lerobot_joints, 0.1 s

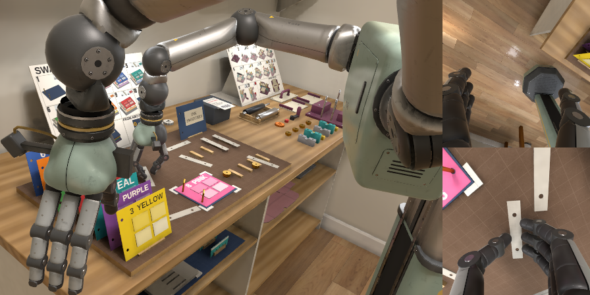R joints 92 25 -111 79 -71 5 111, 595 -171 43, 0 0 -100, 84 55 0, 14, tips 0 -16 145, 23 15 147, 0 15 147, -23 15 147. L joints -25 141 13 107 -54 36 -134, 495 403 269, 0 0 -100, 0 -100 0, 126, tips 0 76 145, 23 -74 147, 0 -74 147, -23 -74 147. Torso joints 732. Base. Camera 307 786 610, 9 -90 -43, -98 -16 14
{"right_j1.pos": 91.7, "right_j2.pos": 25.3, "right_j3.pos": -110.8, "right_j4.pos": 78.6, "right_j5.pos": -70.5, "right_j6.pos": 5.3, "right_j7.pos": 110.9, "right_grip.pos": 11, "right_thumb_x.pos": 0.0, "right_thumb_y.pos": -16.3, "right_thumb_z.pos": 144.9, "right_index_x.pos": 23.0, "right_index_y.pos": 14.6, "right_index_z.pos": 146.8, "right_middle_x.pos": 0.0, "right_middle_y.pos": 15.0, "right_middle_z.pos": 146.5, "right_ring_x.pos": -23.0, "right_ring_y.pos": 14.9, "right_ring_z.pos": 146.6, "left_j1.pos": -24.7, "left_j2.pos": 140.5, "left_j3.pos": 12.6, "left_j4.pos": 107.1, "left_j5.pos": -53.9, "left_j6.pos": 36.0, "left_j7.pos": -133.6, "left_grip.pos": 100, "left_thumb_x.pos": 0.0, "left_thumb_y.pos": 75.7, "left_thumb_z.pos": 144.9, "left_index_x.pos": 23.0, "left_index_y.pos": -74.1, "left_index_z.pos": 146.5, "left_middle_x.pos": 0.0, "left_middle_y.pos": -74.1, "left_middle_z.pos": 146.5, "left_ring_x.pos": -23.0, "left_ring_y.pos": -74.1, "left_ring_z.pos": 146.5, "t1.pos": 731.8, "forward.pos": 0.0, "left.pos": 0.0, "turn_left.pos": 0.0}

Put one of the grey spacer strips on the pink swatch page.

{"right_j1.pos": 91.5, "right_j2.pos": 25.2, "right_j3.pos": -110.8, "right_j4.pos": 78.2, "right_j5.pos": -70.5, "right_j6.pos": 5.3, "right_j7.pos": 111.0, "right_grip.pos": 12, "right_thumb_x.pos": 0.0, "right_thumb_y.pos": -17.4, "right_thumb_z.pos": 145.0, "right_index_x.pos": 23.0, "right_index_y.pos": 15.5, "right_index_z.pos": 147.0, "right_middle_x.pos": 0.0, "right_middle_y.pos": 15.8, "right_middle_z.pos": 146.6, "right_ring_x.pos": -23.0, "right_ring_y.pos": 15.8, "right_ring_z.pos": 146.7, "left_j1.pos": -24.7, "left_j2.pos": 140.5, "left_j3.pos": 12.6, "left_j4.pos": 107.1, "left_j5.pos": -53.9, "left_j6.pos": 36.0, "left_j7.pos": -133.6, "left_grip.pos": 100, "left_thumb_x.pos": 0.0, "left_thumb_y.pos": 75.7, "left_thumb_z.pos": 144.9, "left_index_x.pos": 23.0, "left_index_y.pos": -74.1, "left_index_z.pos": 146.5, "left_middle_x.pos": 0.0, "left_middle_y.pos": -74.1, "left_middle_z.pos": 146.5, "left_ring_x.pos": -23.0, "left_ring_y.pos": -74.1, "left_ring_z.pos": 146.5, "t1.pos": 731.8, "forward.pos": -0.1, "left.pos": 0.0, "turn_left.pos": 0.0}
